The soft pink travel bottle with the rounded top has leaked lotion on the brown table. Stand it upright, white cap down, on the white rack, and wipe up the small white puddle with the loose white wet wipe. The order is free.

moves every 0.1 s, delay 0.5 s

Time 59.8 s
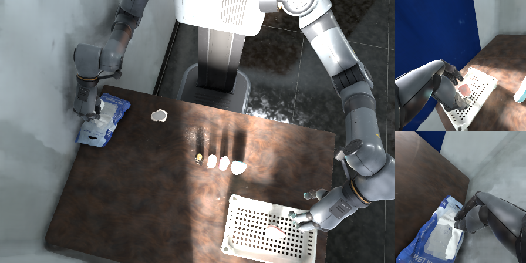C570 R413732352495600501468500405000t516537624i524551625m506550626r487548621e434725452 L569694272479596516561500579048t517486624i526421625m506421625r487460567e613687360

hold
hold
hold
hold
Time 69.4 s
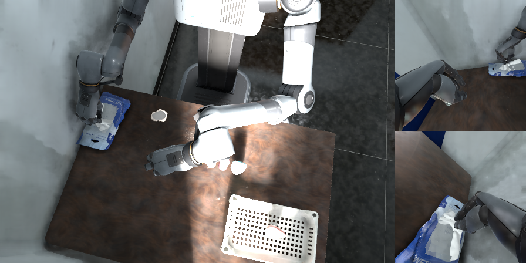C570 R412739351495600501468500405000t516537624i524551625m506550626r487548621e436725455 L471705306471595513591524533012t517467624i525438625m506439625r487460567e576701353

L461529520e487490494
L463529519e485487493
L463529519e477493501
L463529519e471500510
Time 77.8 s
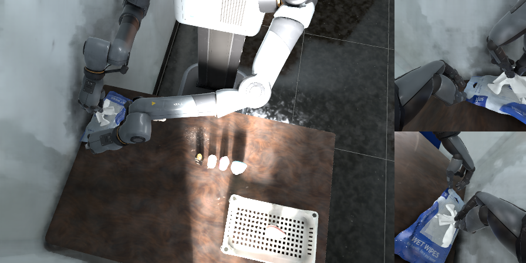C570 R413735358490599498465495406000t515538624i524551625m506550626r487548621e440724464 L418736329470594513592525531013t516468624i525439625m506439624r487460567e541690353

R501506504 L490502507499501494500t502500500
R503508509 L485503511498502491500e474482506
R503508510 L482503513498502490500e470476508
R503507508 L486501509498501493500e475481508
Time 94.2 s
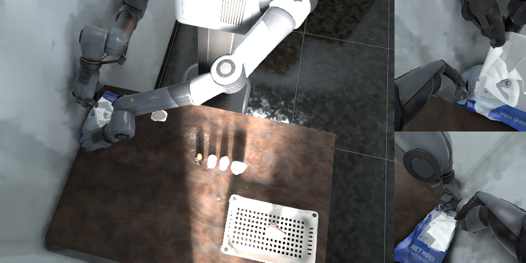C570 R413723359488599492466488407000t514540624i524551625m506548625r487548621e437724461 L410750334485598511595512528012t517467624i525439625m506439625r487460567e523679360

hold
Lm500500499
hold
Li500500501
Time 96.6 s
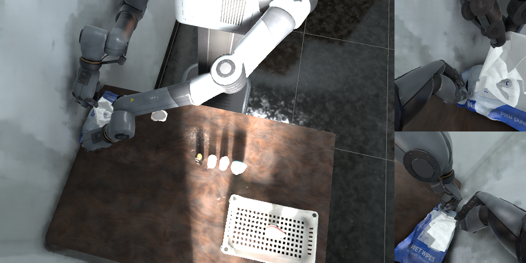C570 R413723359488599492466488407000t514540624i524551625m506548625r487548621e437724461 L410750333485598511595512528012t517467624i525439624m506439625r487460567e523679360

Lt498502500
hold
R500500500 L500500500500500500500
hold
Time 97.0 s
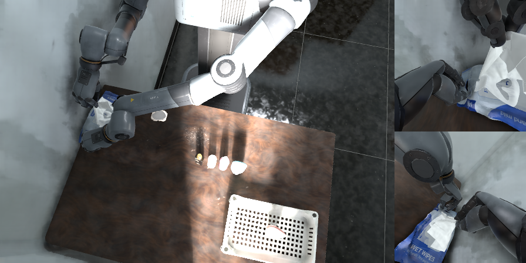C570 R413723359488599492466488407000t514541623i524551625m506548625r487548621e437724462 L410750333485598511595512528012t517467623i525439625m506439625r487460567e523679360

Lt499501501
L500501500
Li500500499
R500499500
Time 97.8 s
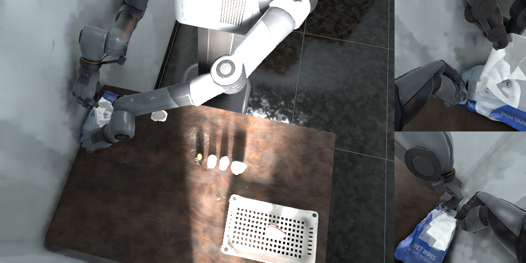C570 R413724359488599493466489407000t514541623i524552625m506549626r487548621e437724462 L410749333485598511595512528013t515469624i525439625m506439625r487460567e523679360

Li500500501
hold
hold
hold
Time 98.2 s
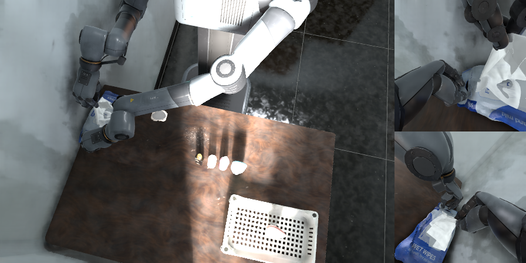C570 R413724359489599493466489407000t514541623i524552625m506549626r487548621e437724462 L410750333485598511595512528012t516468624i525439624m506439625r487460567e523679360

R500500501
R501503504502500499500e508504497
R502506508504501498500e516508493
R503507510505501498500e516507494 Lt499500500
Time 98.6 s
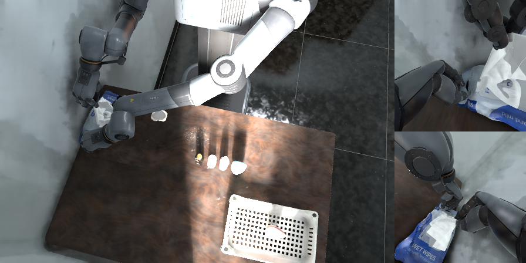C570 R413724359489599493466489407000t514541623i524552625m506549626r487548621e437724462 L410750333485598511595512528012t517468624i525439625m506439625r487460567e523679360

R504507511506500498500e512505496 Li500500499
R503508512506500497500e508503498
R503508511506501497500e506502500 Li500499500
R503508511506501498500
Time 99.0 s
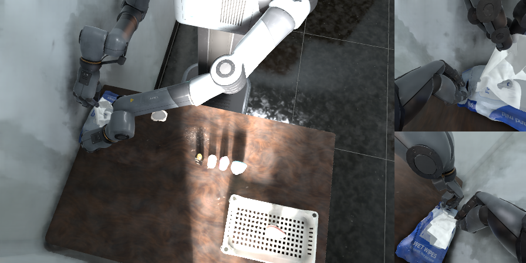C570 R413726361490599496465492407000t514541623i524552625m506549626r487548621e441726460 L410750333485598511595512528012t517468624i525439625m506439625r487460567e523679360

R504508511506501498500
R504508512506501497500 Lt499499500
R503509512506501497500 Li500501500
R503509511506501498500
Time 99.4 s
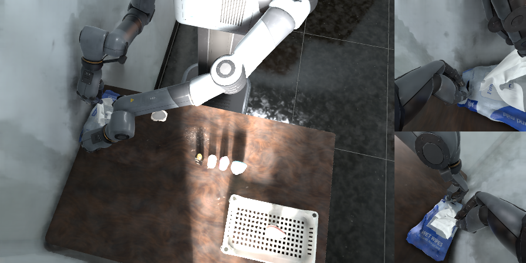C570 R415729366494600504464502407000t514541623i524552625m506549626r487548621e445727460 L410750333485598511595512528012t517468624i525439624m506439625r487460567e523679360

R503509511506500498500
R503508511506500497500
R503509512507501497500
R503509512506501497500
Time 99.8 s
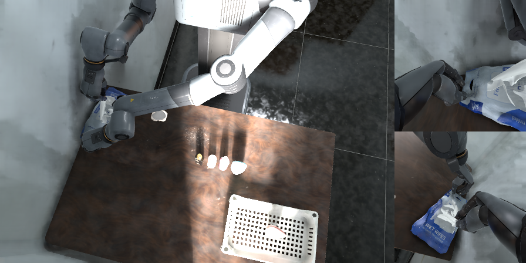C570 R416733370497599512463510408000t514542623i524552625m506549626r487548621e446727461 L410750333485598511595512528012t517467624i525438625m506439625r487460567e523679360

R503509512506501497500
R503509512506501498500 Lt497499499
R503508511506500498500
R502505507 Lt496500500
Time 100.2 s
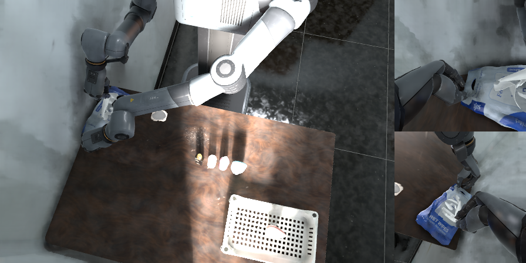C570 R417736375501598520463519409000t514542623i524552625m506549626r487548621e446726463 L410750334485598511595511528012t518468624i525439625m506439625r487460567e523679360

hold
hold
hold
hold
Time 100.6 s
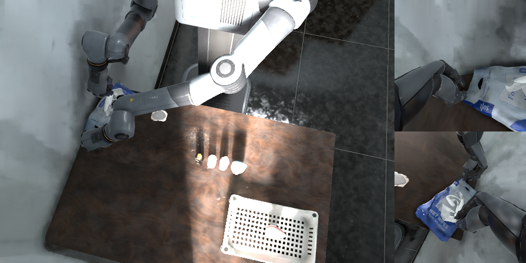C570 R419740380504596529463528412000t514542623i524552625m506549626r487548621e447726464 L410750334485598511595511528012t518467624i525439625m506439625r487460567e523679360

Lt496499499
hold
hold
Lt500501500
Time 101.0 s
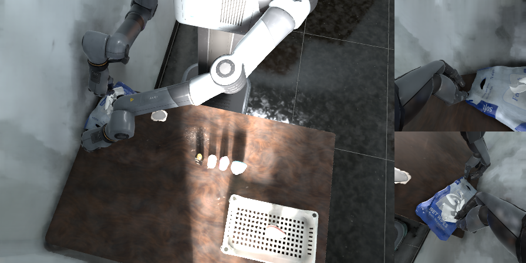C570 R419741381505595530463530412000t514542623i524552625m506549626r487548621e447726465 L410750334485598511595512528012t517468624i525439625m506439625r487460567e523679360

Lt502501501
Lt503501501
Lt502500500
L501496500t501504500i500495500m500495500
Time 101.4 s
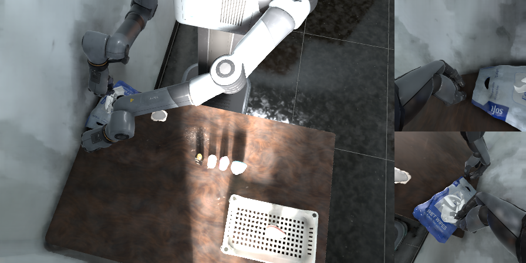C570 R419741381505595531463530412000t514542623i524552625m506549626r487548621e447726465 L410750333485598511595511528011t514467623i525439625m506439625r487460567e523679360

L502487501t500511500i501489500m500490500e506489489
L503479501t500511500i501489500m500489500e510484485
L505476502e513484484
L507478506500503499500
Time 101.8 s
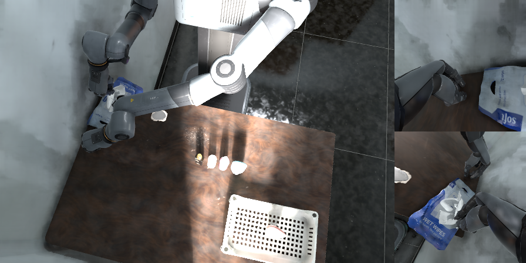C570 R419741381505595531463530412000t514542623i524552625m506549626r487548621e447726465 L410750333485598511595512528012t516468624i525439625m506439625r487460567e523679360

L510485511499508498500
L511492517498513497500
L513498520497516496500
L514500521497517495500
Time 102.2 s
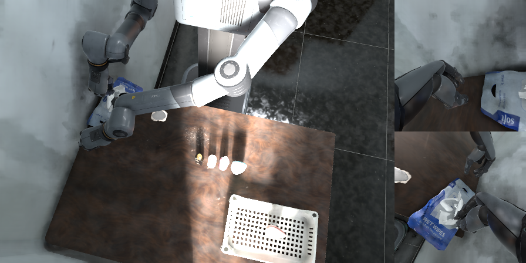C570 R419741381505595531463530412000t514542623i524552625m506549626r487548621e447726465 L411744334485598511595512528032t517478624i526429625m506429625r487460567e525675356

L514502521497517495500
L512505519497515496500
L510510515498511497500e501499499
L506513509499506498500e499501501
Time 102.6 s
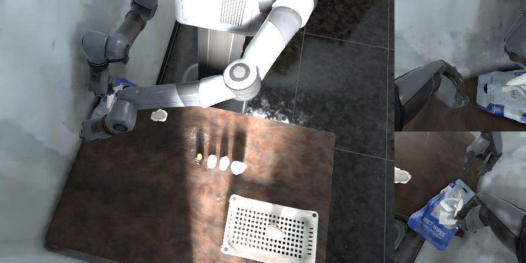C570 R419741381505595531463530412000t514542623i524552625m506549626r487548621e447726465 L416738339490599510599509514036t517479624i526427625m506427625r487460567e531670351

L503515504
L501516501
L500515500
L500512500
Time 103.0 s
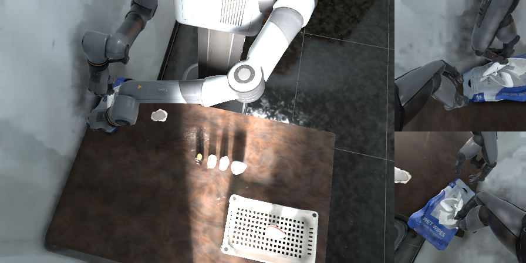C570 R419741381505595531463530412000t514542623i524552625m506549626r487548621e447726465 L422741348498600506599503489036t517479624i526427625m506427625r487460567e533669349

hold
hold
hold
Lt500494500i500505500m500506500
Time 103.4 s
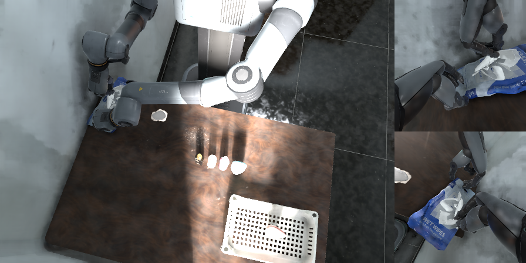C570 R419741381505595531463530412000t514542623i524552625m506549626r487548621e447726465 L423747349499600506599502487036t517479624i526427625m506427625r487460567e532672350

hold
L500499500t500494500i500505500m500506500
Lt500495500i500505500m500506499
L501499500t500496500i500505500m500506499
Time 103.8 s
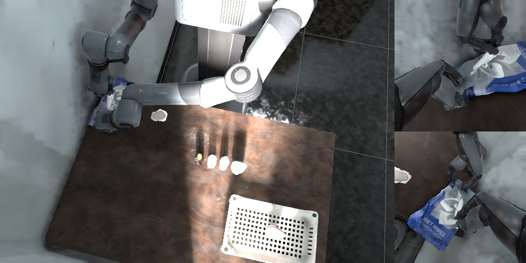C570 R419741381505595531463530412000t514542623i524552625m506549626r487548621e447726465 L423749349499600506599502487036t517479624i526427625m506427625r487460567e532674351

L501499500t500496500i500505500m500506500
Lt500496500i500505500m500505500
Lt500495500i500505500m500506500
Lt500495500i500505500m500507499
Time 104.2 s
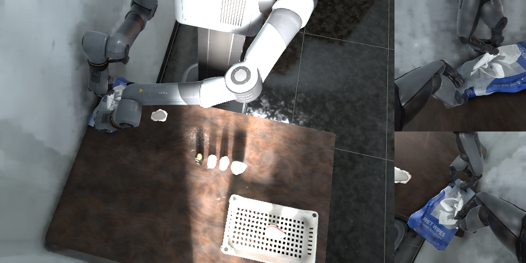C570 R419741381505595531463530412000t514542623i524552625m506549626r487548621e447726465 L423748349499600506599502487024t517473624i525432625m506433625r487460567e532673351

Lt500494500i499506500m500507499
Lt500493499i499506499m500507499
Lt500492499i499507499m500507499
L500500500t500492499i499507499m500507499
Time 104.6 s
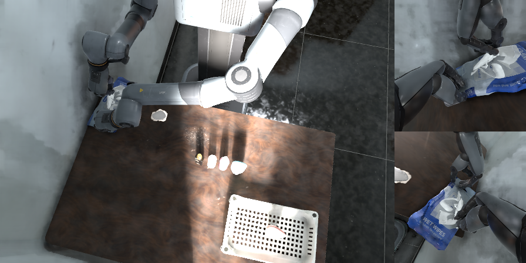C570 R419741381505595531463530412000t514542623i524552625m506549626r487548621e447726465 L423748350499600506599502487014t517469624i525439625m506439625r487460567e532673350

Lm500507499
Lt501492499i499506499
Lt501491497m500505497
Lt503477491i499512495m500511493r500500498
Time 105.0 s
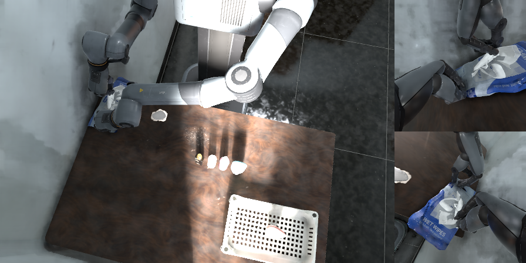C570 R419741381505595531463530412000t514542623i524552625m506549626r487548621e447726465 L423748350499600506599502487004t516465624i524444625m506445626r487460567e532673350

Lt505467484i499518492m500517490r500500497
Lt505465481i498519491m500517490r500500497
Lt505467482r500500497
Lr500500497
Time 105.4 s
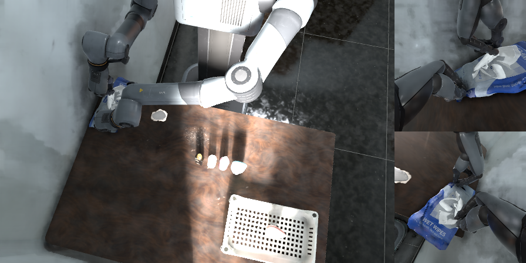C570 R419741381505595531463530412000t514542623i524552625m506549626r487548621e447726465 L423748350499600506599502487000t517460624i524448625m506450625r487460567e532673351

Li498521490r500500497
Lr500500497
hold
Lr500499497
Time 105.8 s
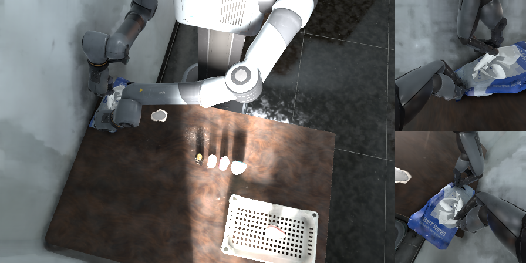C570 R419741381505595531463530412000t514542623i524552625m506549626r487548621e447726465 L423748350499600506599502487000t517454623i524448625m506454623r487459564e532673351

hold
hold
Lr500499499
hold
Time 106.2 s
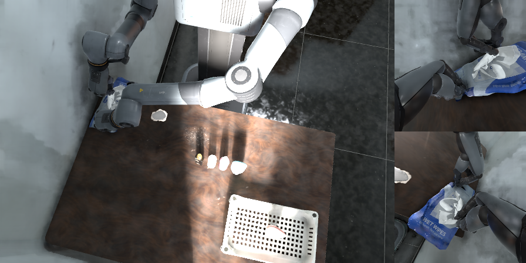C570 R419741381505595531463530412000t514542623i524552625m506549626r487548621e447726465 L423748350499600506599502487000t516454623i524448625m506454623r487459560e532673351

Lr500499499
Rt507529486i498479491m500489494 L500498499
Rt508533482i498477489m500488493 L500493498
Rt508534482i498476489m500488493 L499491497
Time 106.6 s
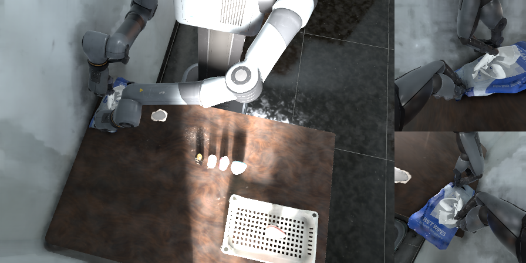C570 R419741381505595531463530412000t514542623i524552625m506549626r487548621e447726465 L423748350499600506599502487000t516454623i524448625m506454623r487458557e532673351

L499492495
L498494493
L497497492
L497499492
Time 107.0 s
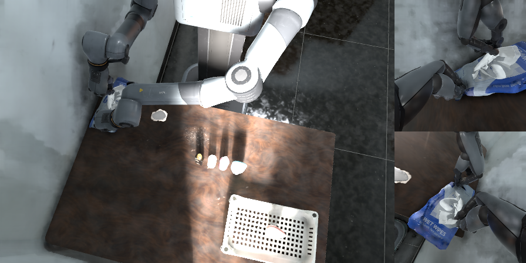C570 R419741381505595531463530412000t514542623i524551625m506549626r487548621e447726465 L423748349499600506599502487000t516454623i524448625m506454623r486457556e532673350

L498499492
L498499491
L498499490500500500500
L498500492
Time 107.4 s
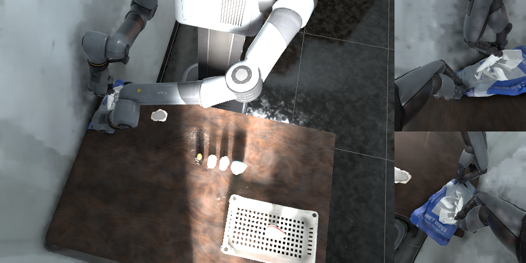C570 R419741381505595531463530412000t514542623i524551625m506549625r487548621e447726465 L422745347499600506599502487000t516454623i524448625m506454623r486457556e532672350

hold
hold
hold
hold
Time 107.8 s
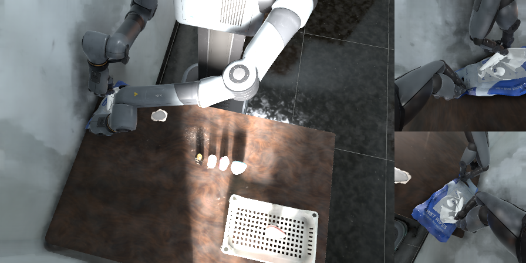C570 R419741381505595531463530412000t514542623i524551625m506549625r487548621e447726465 L421744344499600507599502487000t516454623i524448625m506454624r486457556e530673352

hold
hold
hold
hold
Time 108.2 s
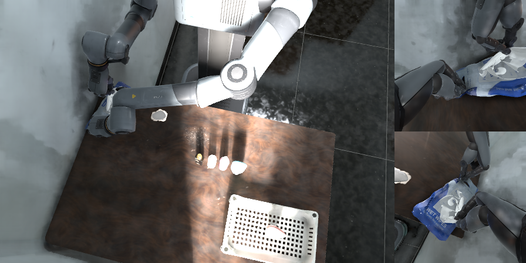C570 R419741381505595530463530412000t514542623i524552625m506549626r487548621e447726465 L420744343499600507599502486000t516454623i524448625m506454624r486457556e529673353

hold
hold
hold
hold
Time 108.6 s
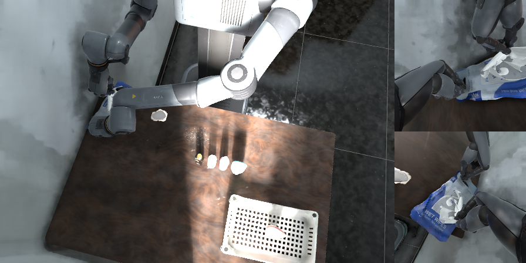C570 R419741381505595530463530412000t514542623i524552625m506549626r487548621e447726465 L420744343499600507599502487000t516454622i524448625m506454624r486457556e529673353

hold
hold
hold
L500500495
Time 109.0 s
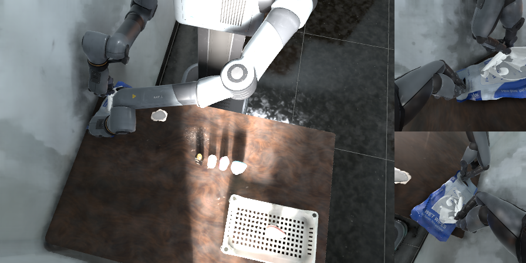C570 R419741381505595530463530412000t514542623i524551625m506549626r487548621e447726465 L420744343499600507599502487000t516454622i524448625m506454624r486457556e529673353

L499500492
L498500491
L498500491
L498500491
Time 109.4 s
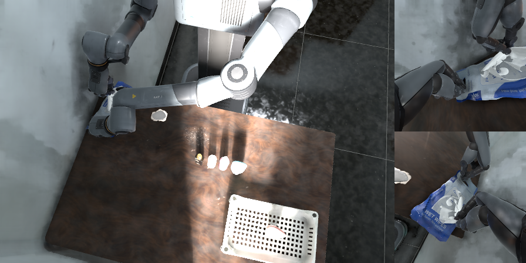C570 R419741381505595530463530412000t514542623i524551625m506549626r487548621e447726465 L420744343499600507599502487000t516454622i524448625m506454624r486457556e529673353

L498500490
L498500490
L498500489
L498500489
